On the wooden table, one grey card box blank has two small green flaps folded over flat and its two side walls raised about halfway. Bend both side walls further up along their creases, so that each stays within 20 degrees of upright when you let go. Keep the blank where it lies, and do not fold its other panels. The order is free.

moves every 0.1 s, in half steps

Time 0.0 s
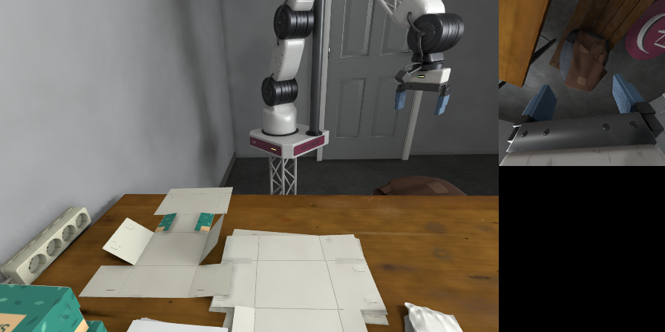C525 R620548432500600499439500579094e569400543

R500500500500500500460
R494500495500498500460
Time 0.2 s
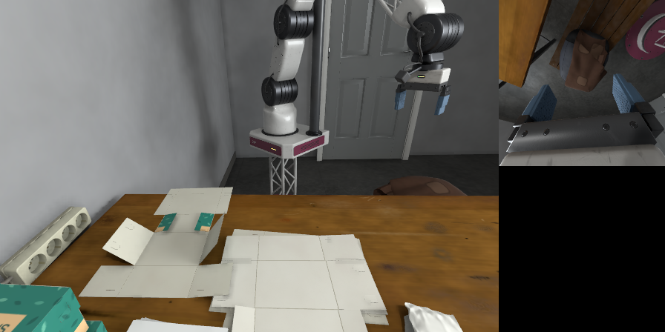C525 R620548432500600499439500579094e569400543

R483502487501498502460
R466504473502494503500
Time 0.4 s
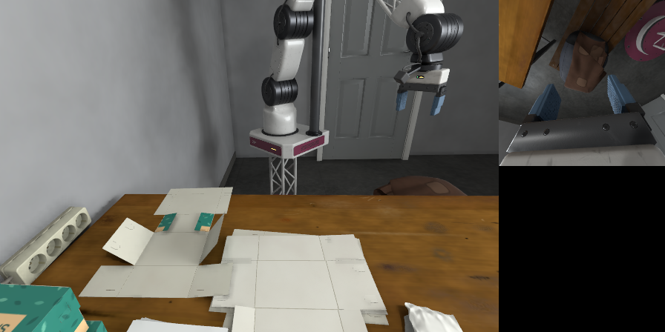C525 R618549430499600500438500579071e569400542

R451506459502490503465
R433508448501488504500
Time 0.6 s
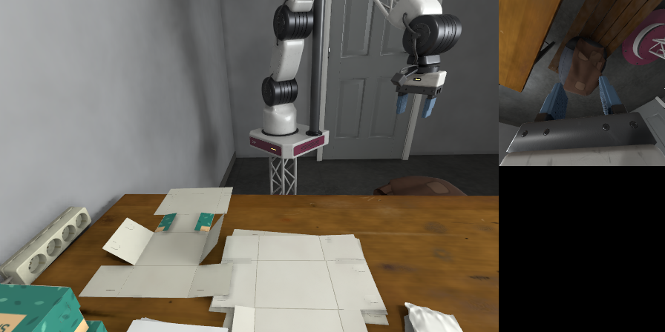C525 R612549425498600501435498576054e568401539

R422510443502486506500
R413510442503484508500
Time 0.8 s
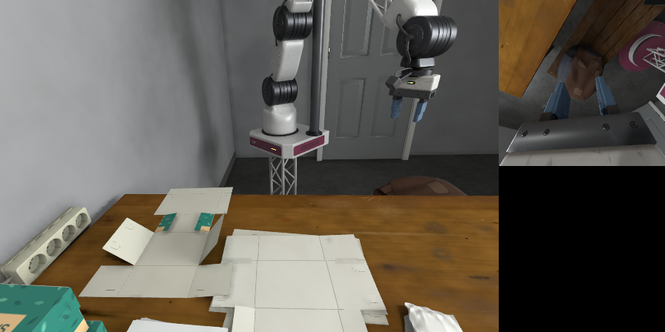C525 R603550419496600501431496572044e566403535

R410512444505484506500
R409510442502484506500
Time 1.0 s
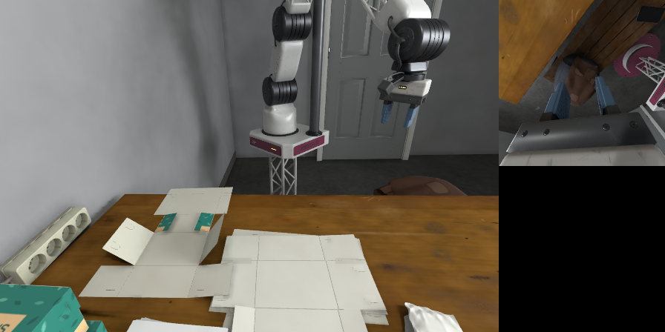C525 R593552413494600503427493568044e563404531

R411508441502484506500
R412506440503484508500
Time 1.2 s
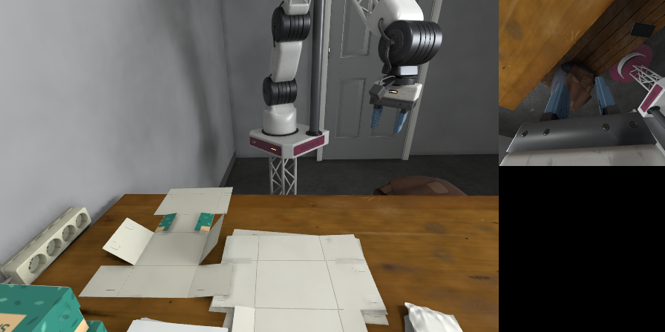C525 R584552407491600503423491563044e560406526

R411506446503484508500
R409508449502486506500
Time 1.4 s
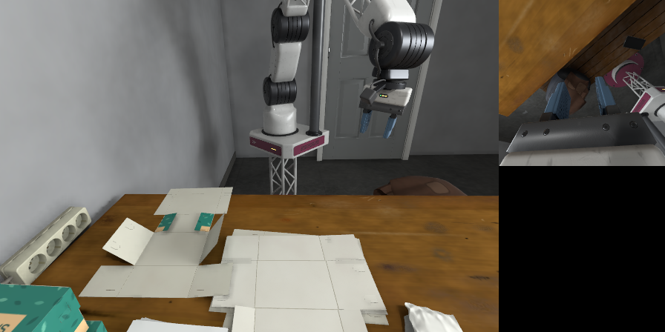C525 R574553401489599504420489558044e557408522

R407512453502486506500
R407514456503484508500
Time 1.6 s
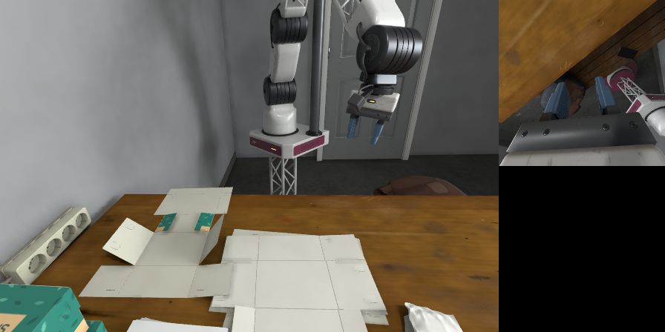C525 R564554396486599504417486554044e554410518

R408512458503484508500
R412514457502484506500
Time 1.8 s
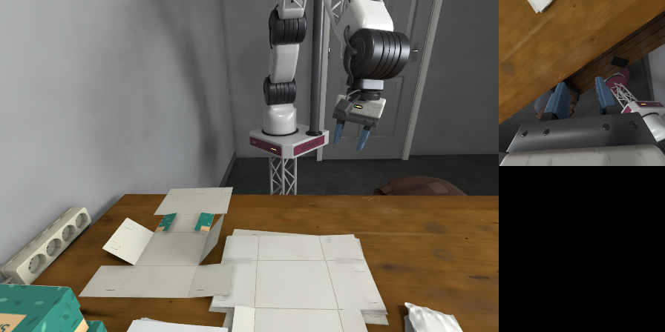C525 R555556392484599504414484549044e551412515

R414518456502484506500
R413518454503484508500
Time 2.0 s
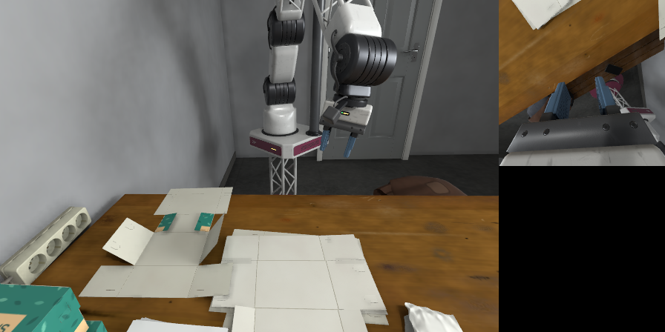C525 R545558387481598504412481543044e547414511

R411516456503486508500
R411516456503486508500
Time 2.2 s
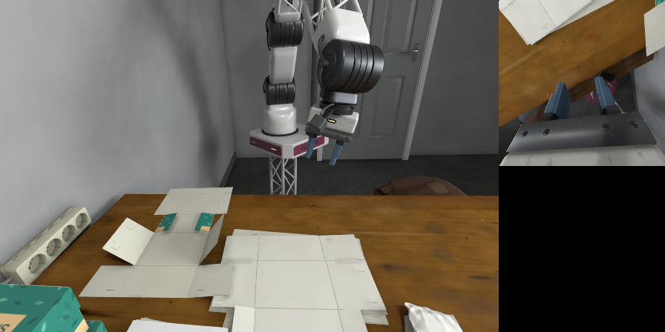C525 R536559382479598505410479538044e544417507

R411518456502484506500
R413524454504484505500
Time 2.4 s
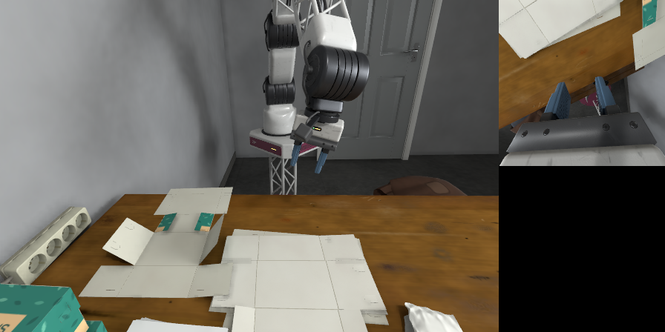C525 R526562377477597505408476532044e540420503

R410524454503484508500
R408526455503484508500
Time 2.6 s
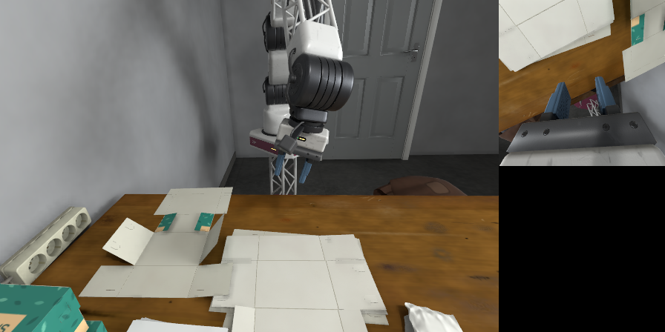C525 R517564372474596505407474527044e536424498

R408528458502484506500
R409534459502484506500
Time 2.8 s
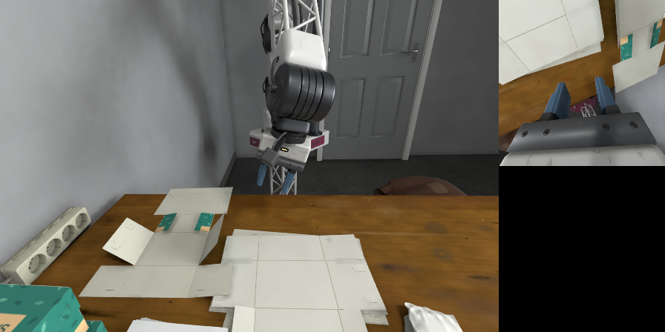C525 R507567368472596504406472521044e532428494

R411536458503484508500
R415540460502486506500
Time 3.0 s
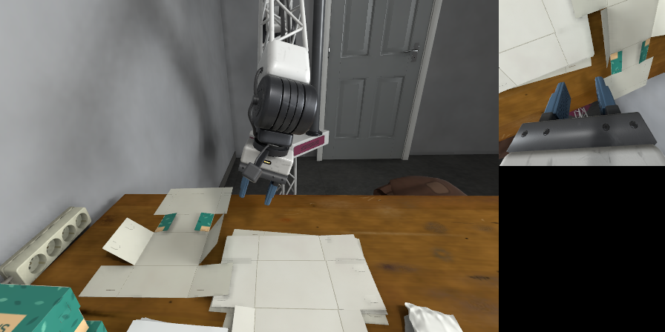C525 R497571364469595504406469515044e528432490

R421542463502486506500
R439536473501490504500
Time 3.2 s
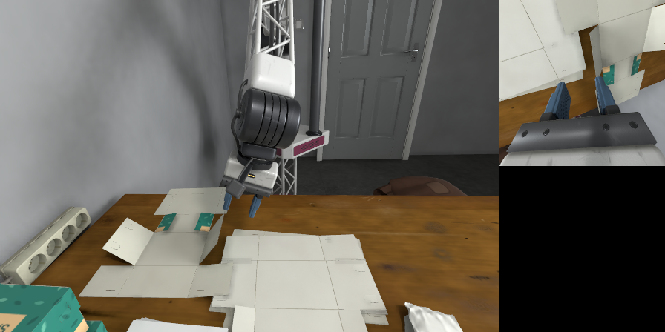C525 R489576360468595503406467510044e524436485

R461524484501492504500
R481514494
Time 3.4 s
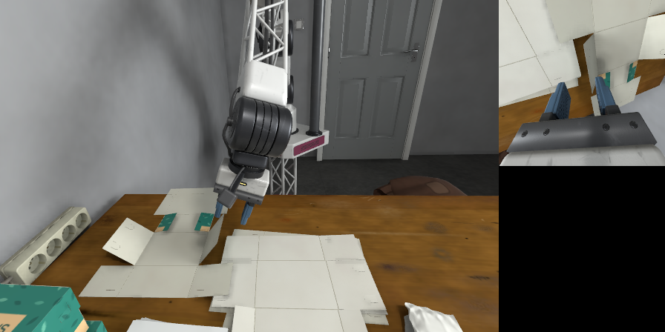C525 R486578359466594503406466508044e522439483

R493506497
hold
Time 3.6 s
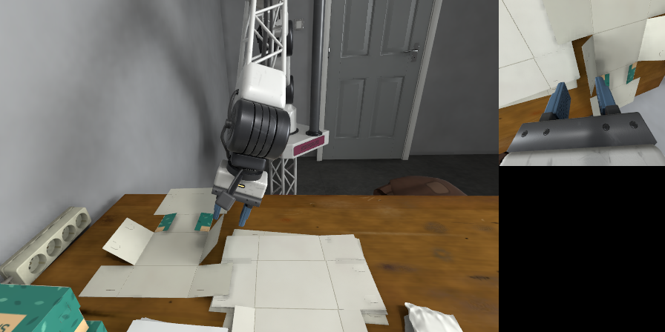C525 R485578358466594502406466508044e521440483

R500498500
hold
R498500501
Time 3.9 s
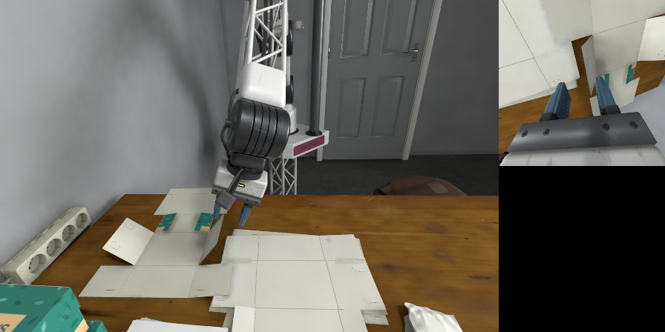C525 R485578359466594502406466508044e521439483

R494504499
R486510498501500504500
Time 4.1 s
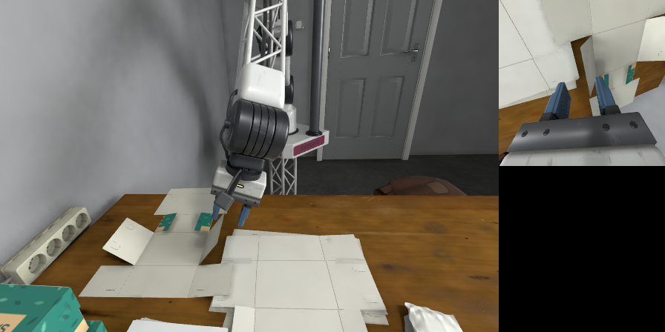C525 R484579358466594502406466508044e521440483

R475524496500500507500
R470538497501498509500
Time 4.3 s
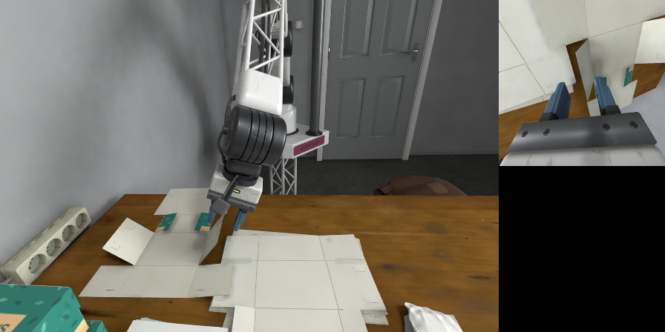C525 R481582358463593503408463508044e520441481

R472548498500498510500
R478548501500500510466
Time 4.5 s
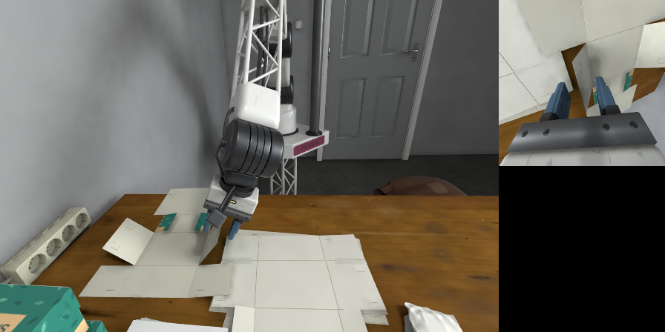C525 R478587358460591502409459507044e519444479

R485534503
R491520501
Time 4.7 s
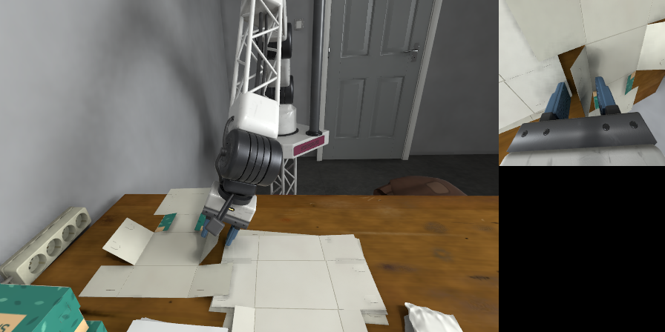C525 R477590358458591503410458507044e519446477

R496506501500500497500
R496498501499500491500
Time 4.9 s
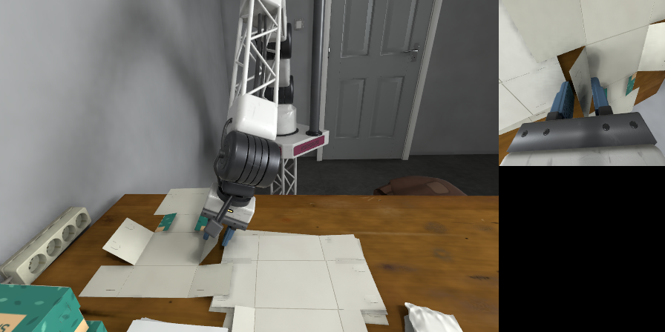C525 R477590358459591503409459507024e518447477

R493492500499500481476
R488492501498500474483
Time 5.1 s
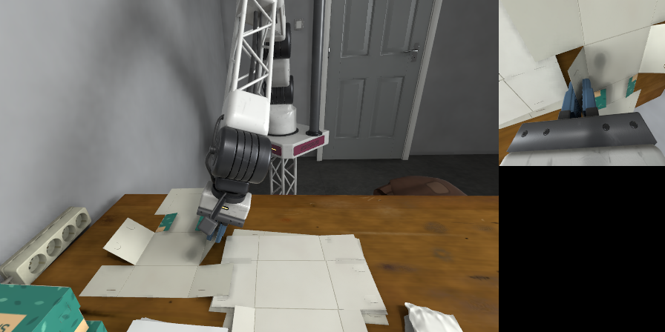C525 R475589358466594502406466508005e517446478

R482492503498500467500
R478500504499498461500
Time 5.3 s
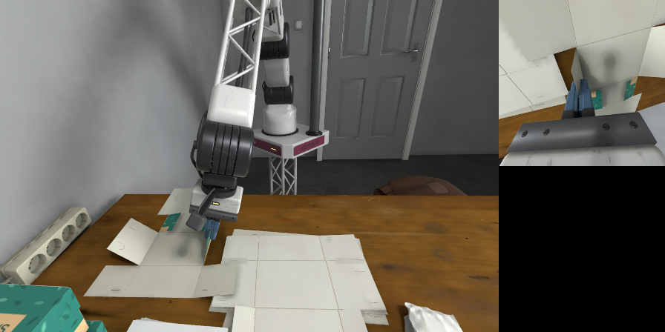C525 R474588358478598501403478508000e513445480

R469500505498500460500
R472500505498500460500
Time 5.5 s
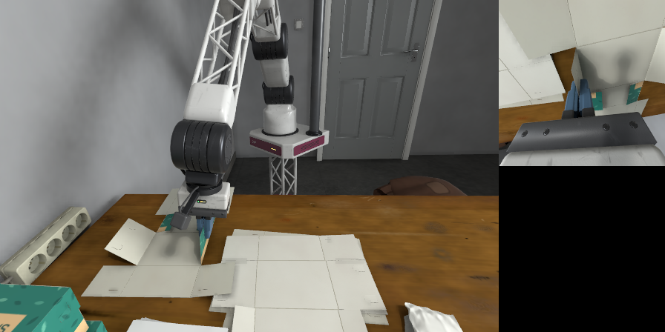C525 R471587359492600500401492508000e508445481

R476502505499500461500
R484502502499500464500
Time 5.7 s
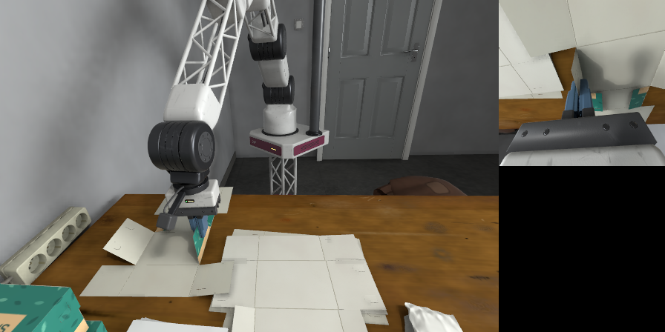C525 R469587359506600499400506507000e504446481

R488502501498500470500
R492502499498500477540
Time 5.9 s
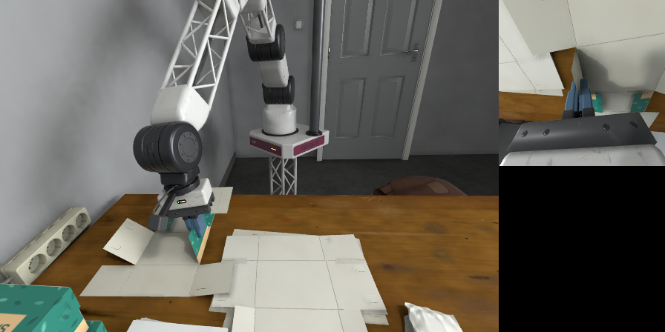C525 R468588359516599498402516507000e500447481

R494502499499500486540
R497500500500500493540
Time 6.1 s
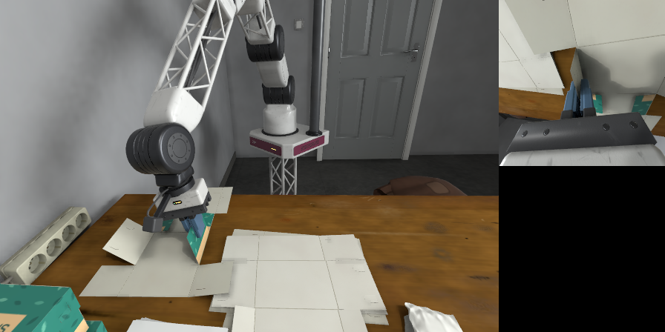C525 R467588359521598498402521507010e498448481

R500500500500500497540
R500498500500502500527
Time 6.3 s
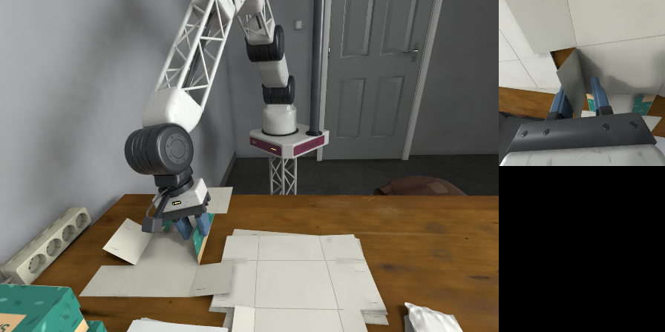C525 R467588359521598498403521507039e498448481

hold
R500500500500500500500
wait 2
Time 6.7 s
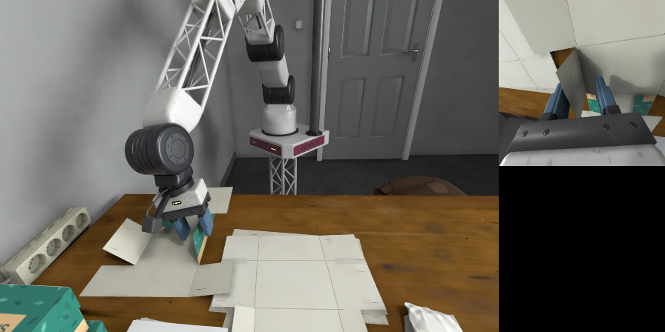C525 R467588359521598498403521508044e498448481

R500498500
R503490500
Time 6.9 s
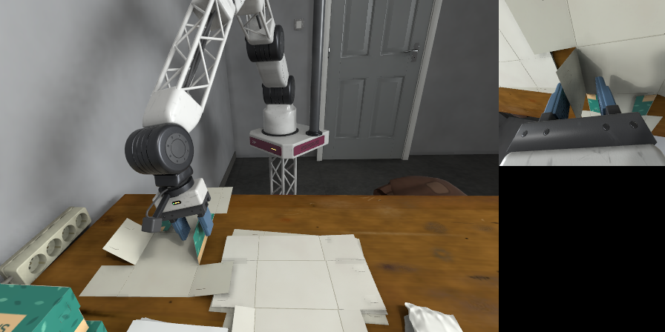C525 R467587359521598498403521508044e498448481

R507476500
R504454499
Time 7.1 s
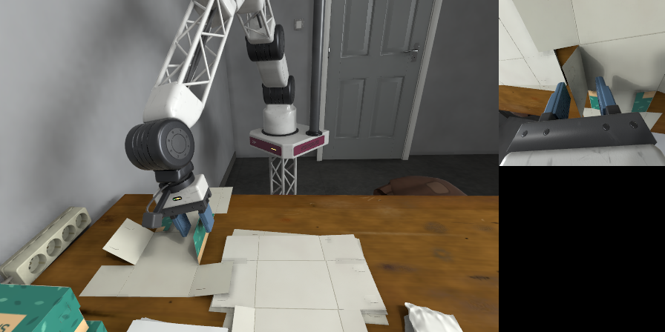C525 R468584359521598498403521508044e499447482

R497438500500500497500
R465438503501500494500
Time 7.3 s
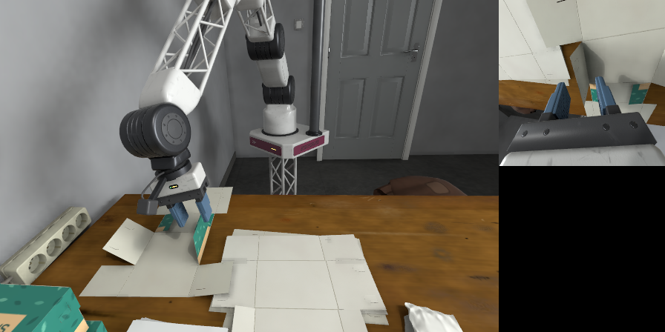C525 R467577359522597498403523508044e499444484

R433454506500500493500
R411470507500500493500
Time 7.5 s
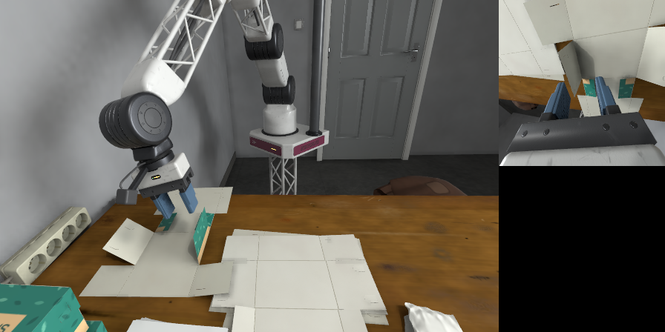C525 R459573360525597498403525508044e496443486

R407486505500500493500
R404500507500500493500
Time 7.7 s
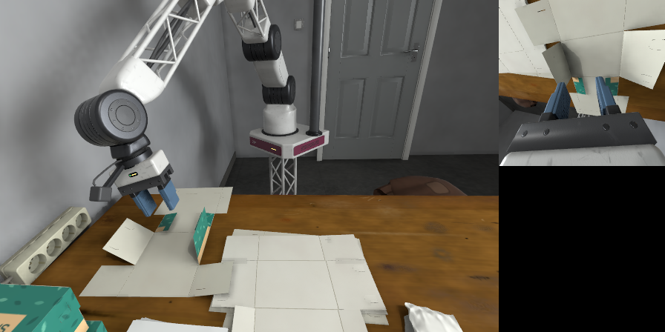C525 R449572361528596498404528507044e490445487

R406508506500500493500
R407512508498500494500
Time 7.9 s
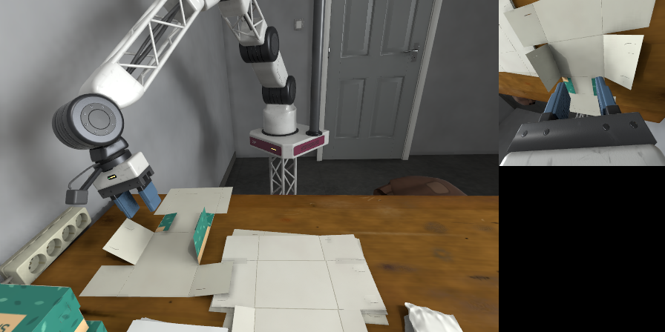C525 R438572361530595498405530507044e484448486

R409518507498500494500
R417524505501500494500
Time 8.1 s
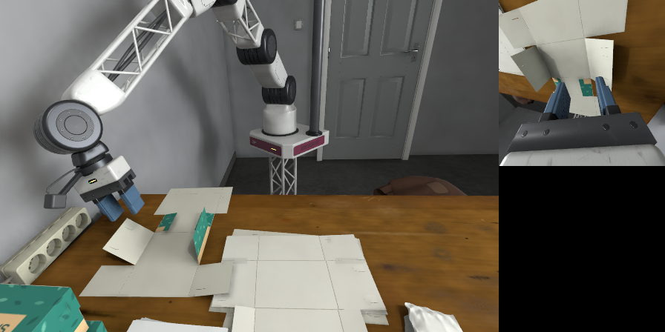C525 R429575362532595497406532507044e479452486

R428528503499500496500
R448526503
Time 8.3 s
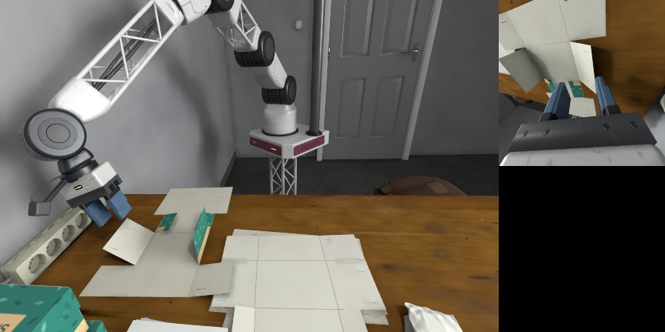C525 R422578363534594497406534507044e474456485

R467518502499500498500
R487508499
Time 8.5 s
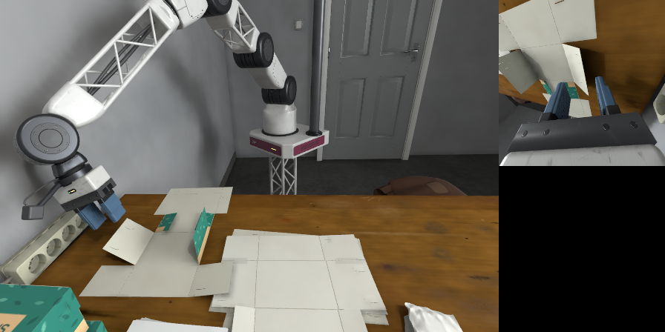C525 R419579363534594497406535507044e471458484

R496504501
hold
